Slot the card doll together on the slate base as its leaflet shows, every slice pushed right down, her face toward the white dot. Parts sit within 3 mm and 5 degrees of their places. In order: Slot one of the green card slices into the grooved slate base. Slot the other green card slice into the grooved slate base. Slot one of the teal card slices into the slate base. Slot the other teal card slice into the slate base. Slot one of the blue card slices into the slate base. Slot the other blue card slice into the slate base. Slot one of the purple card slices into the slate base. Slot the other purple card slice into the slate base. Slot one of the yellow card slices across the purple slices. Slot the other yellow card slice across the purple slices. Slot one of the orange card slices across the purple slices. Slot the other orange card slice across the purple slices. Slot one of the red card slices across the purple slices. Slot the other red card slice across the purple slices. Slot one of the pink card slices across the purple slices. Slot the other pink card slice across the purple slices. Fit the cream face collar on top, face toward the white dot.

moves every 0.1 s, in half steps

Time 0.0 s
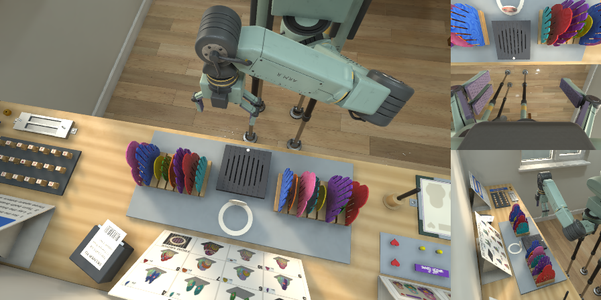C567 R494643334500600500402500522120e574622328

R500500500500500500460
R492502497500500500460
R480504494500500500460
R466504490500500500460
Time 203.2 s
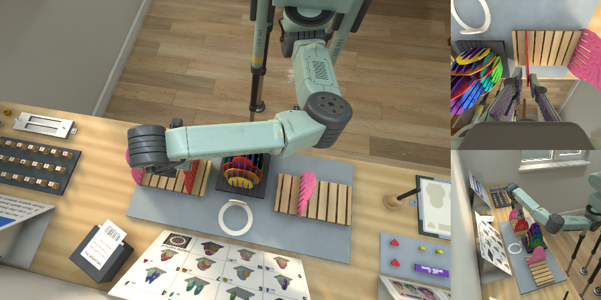C567 R464664311505597524402500521014e545627319

hold
hold
hold
hold
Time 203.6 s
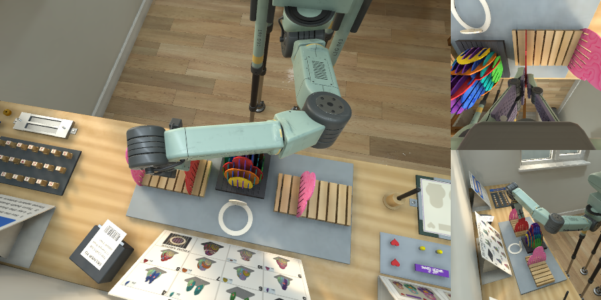C567 R464664311506597525402500521003e545627319

hold
hold
R500482500
R500460500
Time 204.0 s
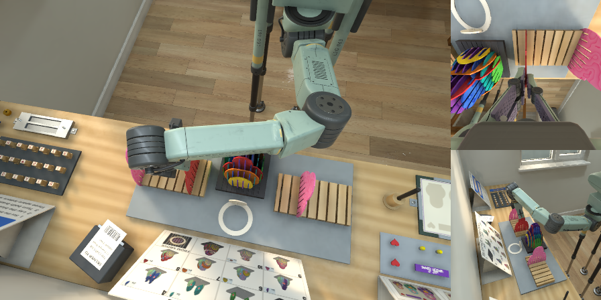C567 R464663311506597525402500521003e545627320

R500436500
R500426500500498500500
R500428500498490499500
R499442502498480499500
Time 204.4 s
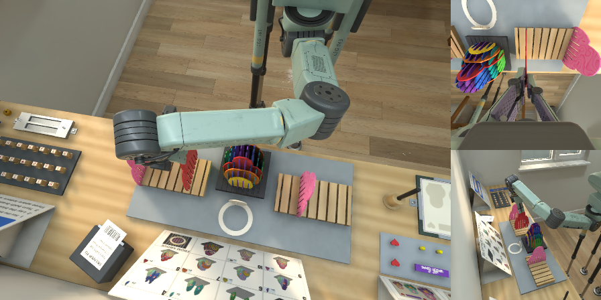C567 R464650311505597525402501518003e542620322

R498450503500472500500
R497454505500468500500
R500458504500466500500
R500460504500466500500
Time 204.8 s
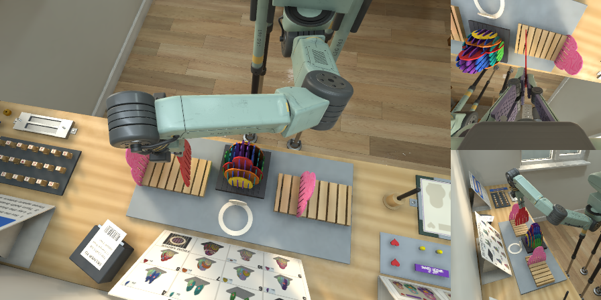C567 R464640312500597525400501497003e543615325

R500460504500464500500
R498460503500466500500e511470516
R500460504499466502500
R503460507499464502500
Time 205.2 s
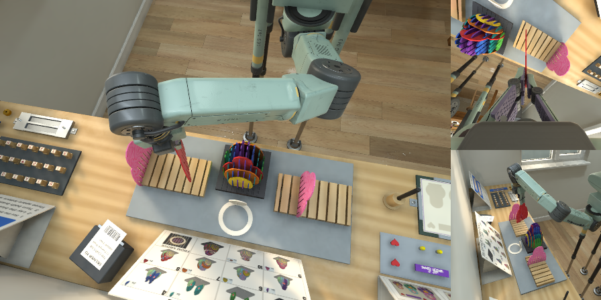C567 R464632313494597524404500472003e545609328

R504460509500464500500
R505460510500466500500e512484510
R507462512500466500500e511492505
R510462511500466500500e515492507
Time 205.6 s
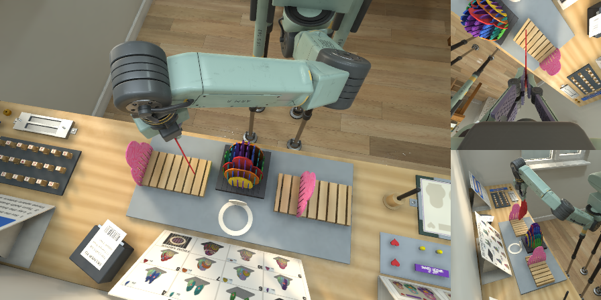C567 R465624315488597521414500449003e548605330

R510462511502466501500e513490506
R511464512502466501500e514494504
R514468511500466500500e517490506
R520468510500464500500e525486509
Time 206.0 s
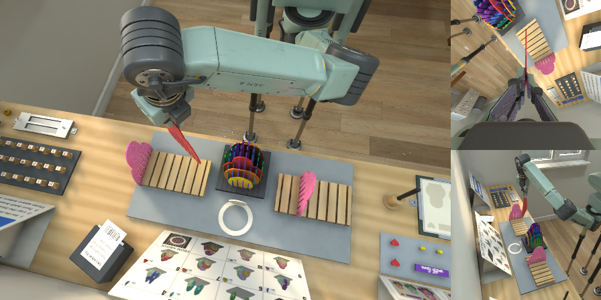C567 R467616317483597518429500429003e551604331

R532470513500466500500e537488509
R544474513501466498500e547492508
R555482514501466498500e557496510
R560486514501466498500e564498512
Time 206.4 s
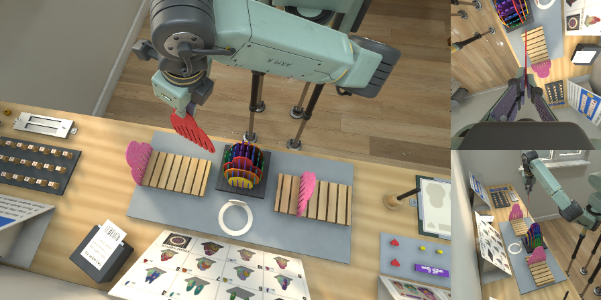C567 R475611320479597513449500414003e560601333

R562490514500466500500e569498515
R565490513500466500500e570498521
R571494512501472498500
R576498511501480498500
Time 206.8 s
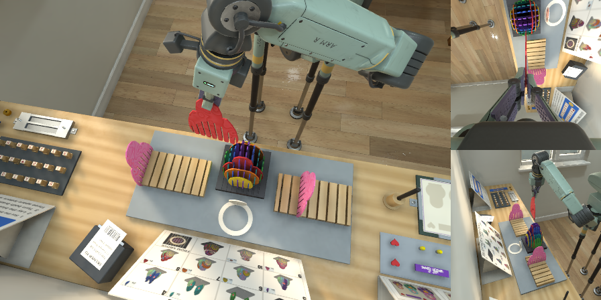C567 R489609323476597507470500405003e575601337

R581502507501486498500
R581506504503490499500
R565508501503492499500
R547508501
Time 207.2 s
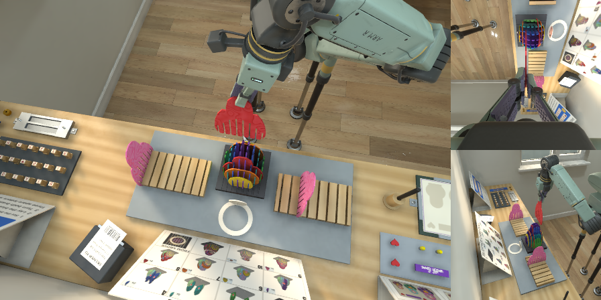C567 R503610324476597506478500402003e589605341

R522504500
R507500500
hold
hold
hold
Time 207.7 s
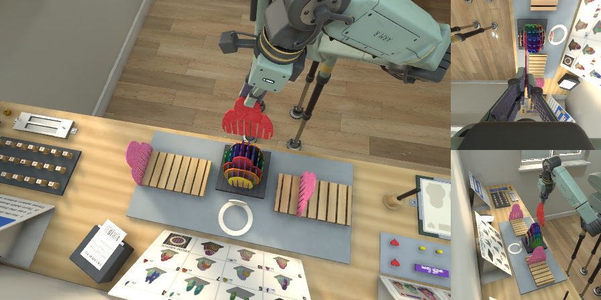C567 R507610324476597506479501402003e591606342

hold
R500500500498498499500
hold
hold
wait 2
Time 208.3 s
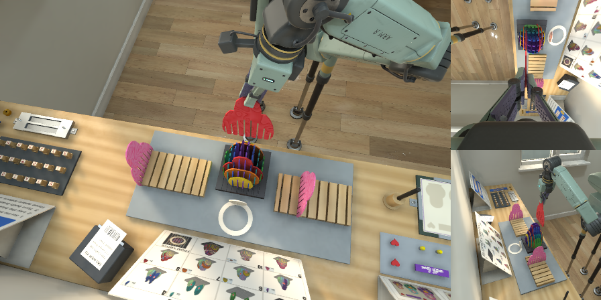C567 R507610324477597505480500402003e591605342

R499504497501500503500
R499510497
R500512496499500502500
R500512496
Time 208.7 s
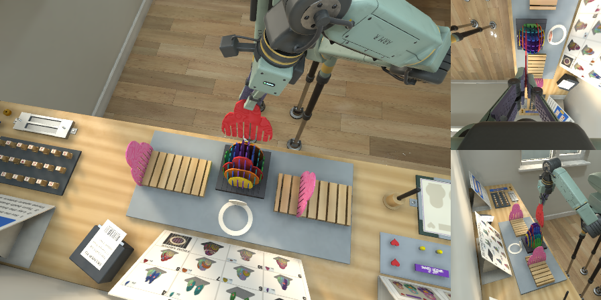C567 R507612323475597505480499402003e592606342

R499512497499502502500
R501512498
R501512498
R501512498
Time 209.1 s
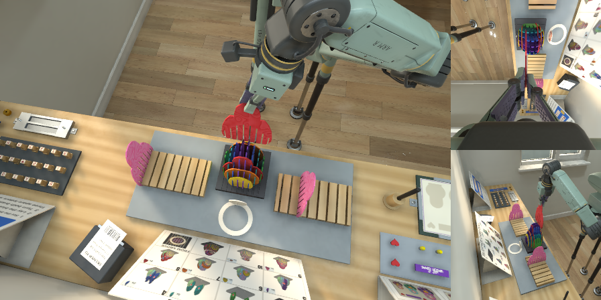C567 R508615323475597505479499402003e593608341

R500512500
R500512500
R500512500
R499512497
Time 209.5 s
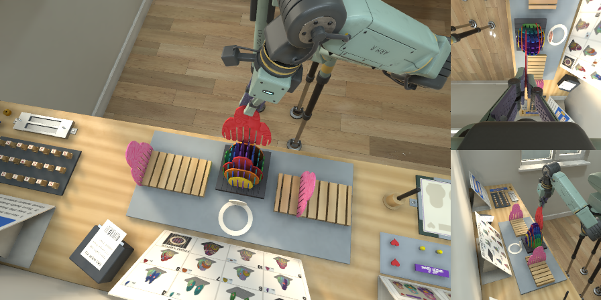C567 R507617323475597505479499402003e594610341

R501512498
R500512500
R500512500
R500510500
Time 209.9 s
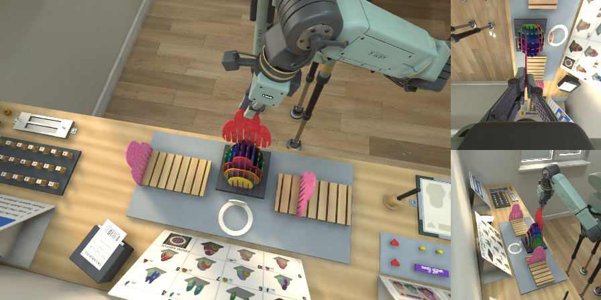C567 R507620323475597505479499402003e595611340

R500512500
R500512500
R500512500
R500512500
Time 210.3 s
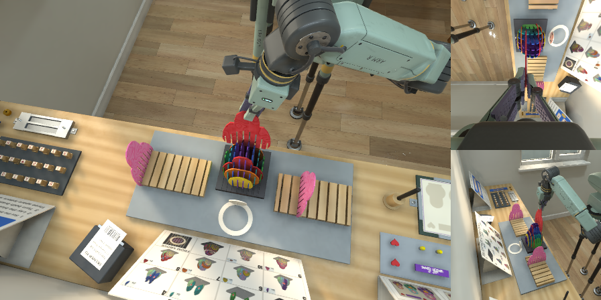C567 R507622323475597505479499402003e596612340

R500512500
R500512500
R500512500
R500512500
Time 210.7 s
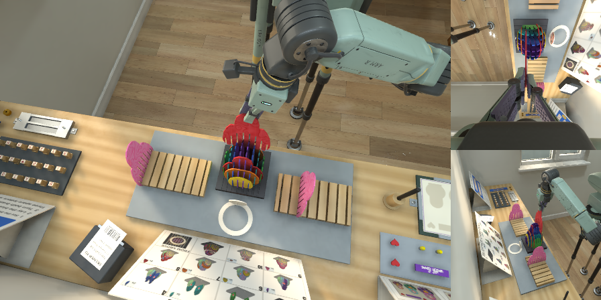C567 R507625323475597505479499402003e596614340

R500512500
R500512500
R500512500
R500512500
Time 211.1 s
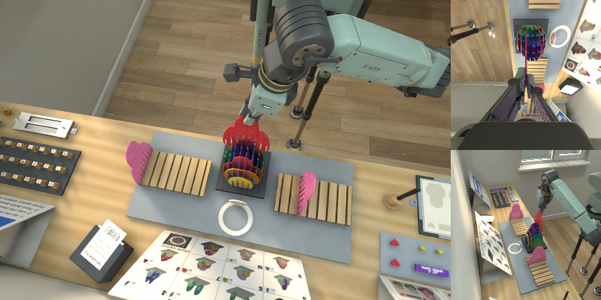C567 R507627323475597505479499402003e597615340

R500512500
R500512500
R500512500
R500512500
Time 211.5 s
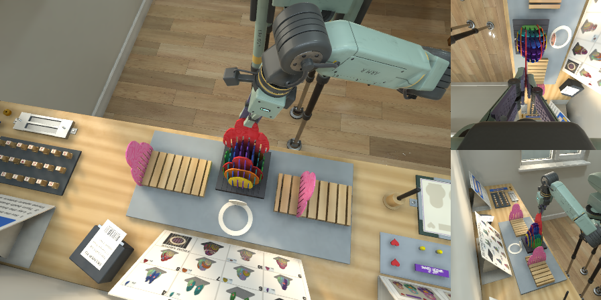C567 R507630323475597505479499402003e598616339

R500510500
R500512500
R500512500
R500512500
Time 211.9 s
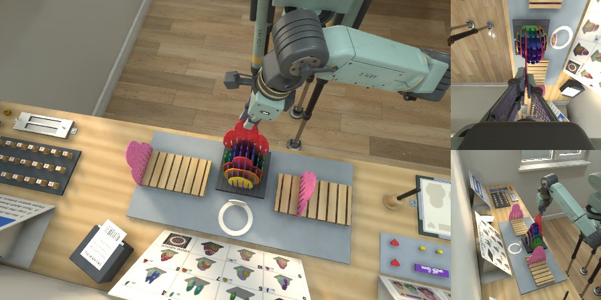C567 R507632323475597505479499402003e599618339

R500510500
R500512500
R500512500
R500512500
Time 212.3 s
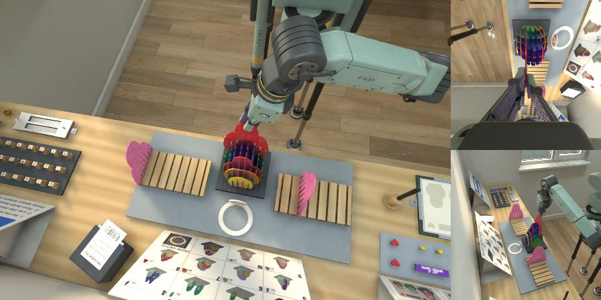C567 R507635323475597505479499402003e599619339

R500510500
R500512500
R500512500
R500512500
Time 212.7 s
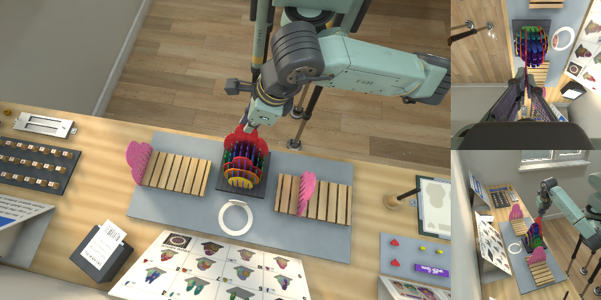C567 R507637323475597505479499402003e600620339

R500512500
R500512500
R500512500
R500512500
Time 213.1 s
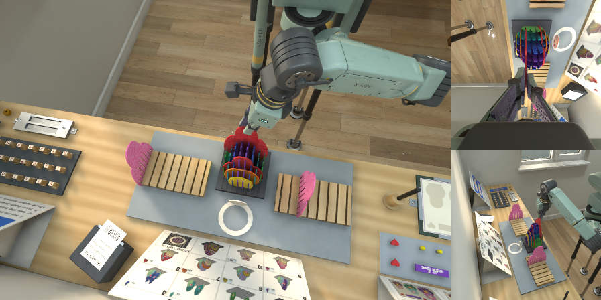C567 R507640323475597505479499402003e601622339

R500512500
R500512500
R498512499
R498512499
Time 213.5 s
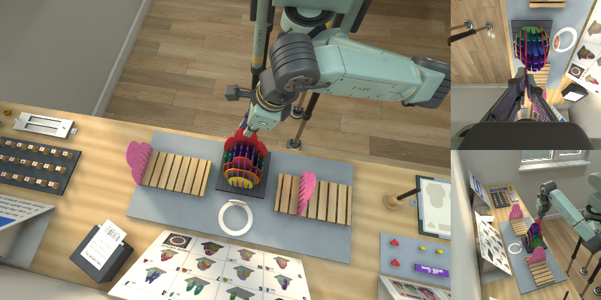C567 R507642323475597505479499402003e601623338

R500512500
R501512498
R501512498
R500510500
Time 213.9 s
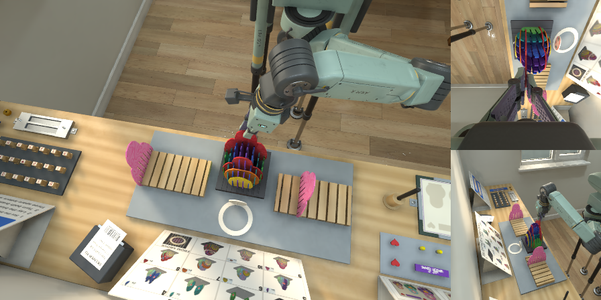C567 R507645323475597505479499402003e602624338

R500510500
R500512500
R500514500
R500512500
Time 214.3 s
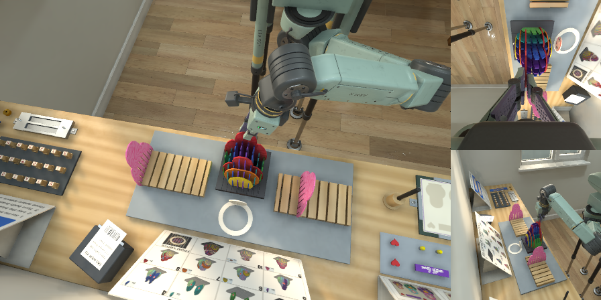C567 R507647323475597505479499402003e603625338

R500512500
R500512500
R500512500
R500512500
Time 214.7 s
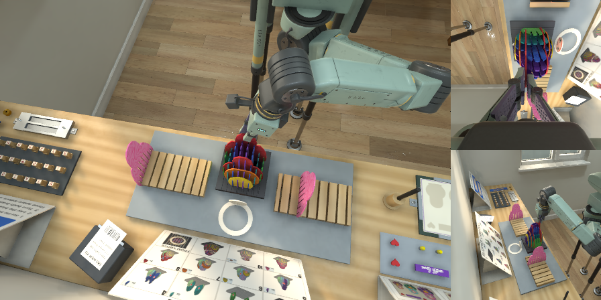C567 R507649323475597505479499402003e603627338

R500512500
R500512500
R501512498
R501512498
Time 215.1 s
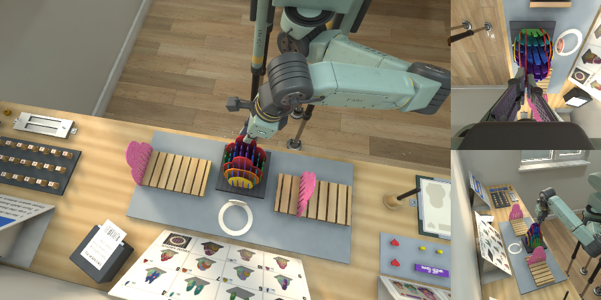C567 R507652323475597505479499402003e604628338

R498510499
R498506499
hold
R500502500497500501500
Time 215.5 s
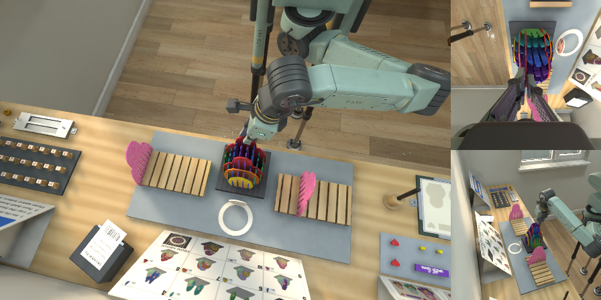C567 R507653322475597505479499402003e604629338

hold
hold
hold
R500500500500500500514
R500500500500500500508
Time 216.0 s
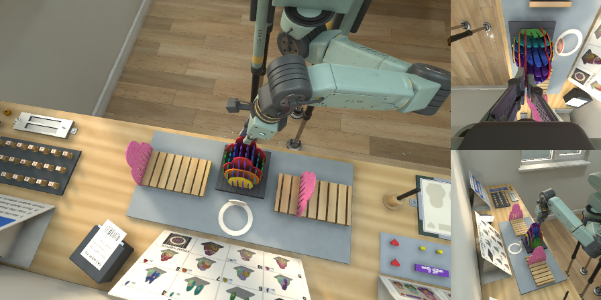C567 R507653323475597504479499402004e604629338

hold
hold
hold
hold
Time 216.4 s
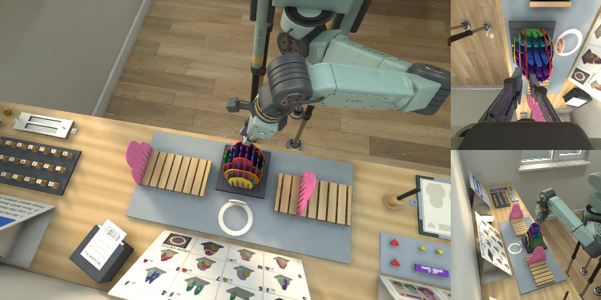C567 R507653323475597504479498402013e604629338

R501496498
R501478498
R505464496500504500500
R513468491500516500500
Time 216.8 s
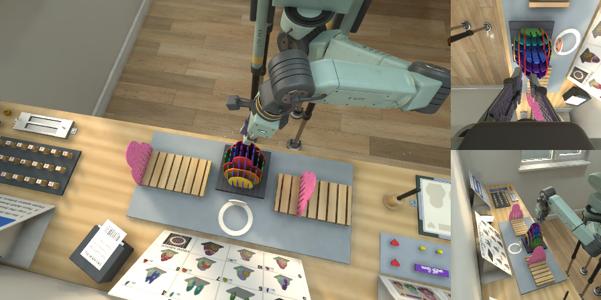C567 R508649322475597504478498402014e603627338

R519486486501526498500
R525496480501534498500e499512494
R527500479500536500500e505500503
R529500481500536500500e510490511
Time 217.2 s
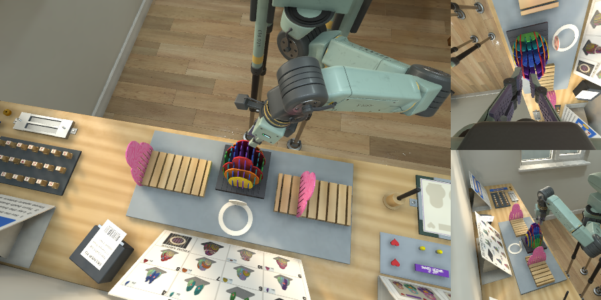C567 R511647319476597509460499408014e603629337

R529500481500534500500e509484513
R529500481501534498500e505486510
R529500481499536497500e501494503
R530498479498536499500e500492504
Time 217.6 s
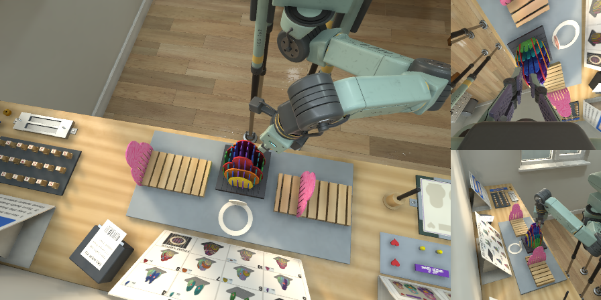C567 R518647315480597515439500421014e605626339

R528500478500536500500e500486507
R530500479500536500500e501480510
R529500481500536500500e498482506
R527502479498534499500e497492501
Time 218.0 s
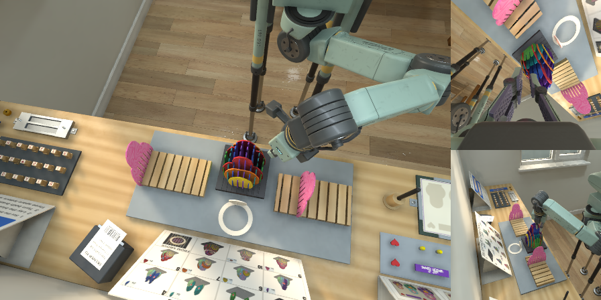C567 R524647310485597520419499442014e605624341

R530504479499534497500e496492500
R532506475501536498500e496490502
R536504473500536500500e497494501
R536506473500536500500e499494502
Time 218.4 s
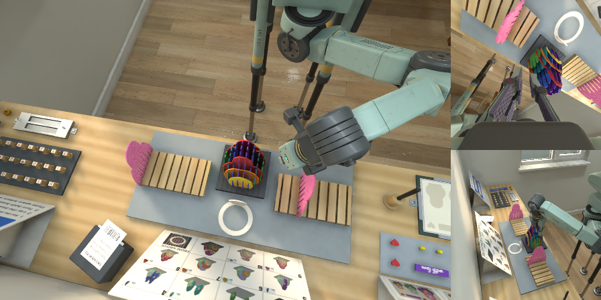C567 R531648305491597524407500464014e604622341

R535508475498536499500e498488506
R535510475498536499500e499482509
R536508473498536499500e497484508
R536508473500534500500e497494501
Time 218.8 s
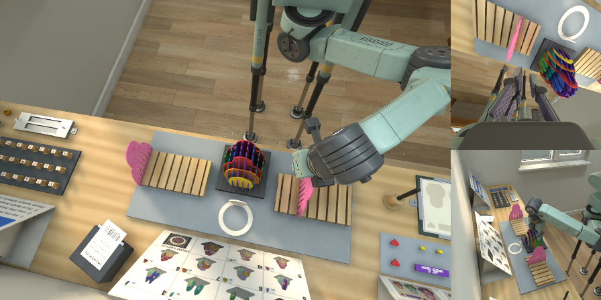C567 R537650301496597525401500486014e604620342

R533510474500534500500e497500498
R532518475500534500500e498502499
R530524479498532499500e503502499
R522532483498524499500e506510499
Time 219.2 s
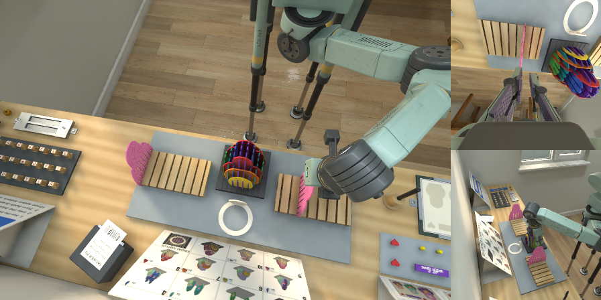C567 R544652296502597525400499510014e604620342

R514530490498516499500
R507520497500508500500
hold
R500500500
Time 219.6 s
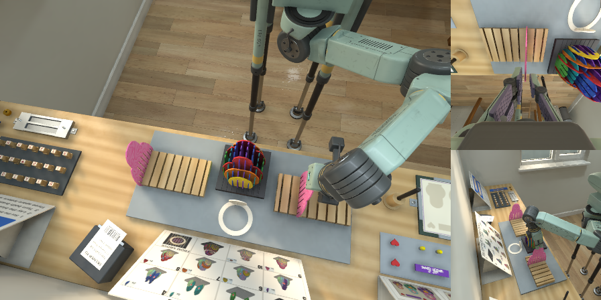C567 R547657294504597524402499520014e605622341

hold
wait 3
R500502500
R500506500
R500510500
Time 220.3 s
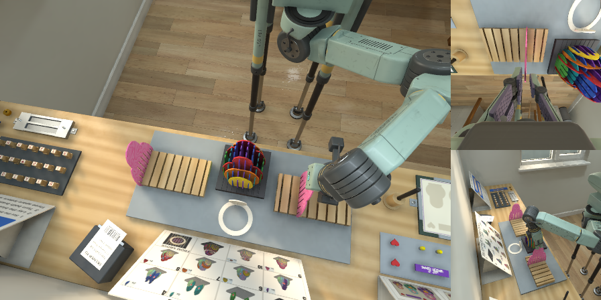C567 R547658294505597524402500520014e605623341

R498512499
R498512499
R497512501e499494502
R497512501498502499500e500488504
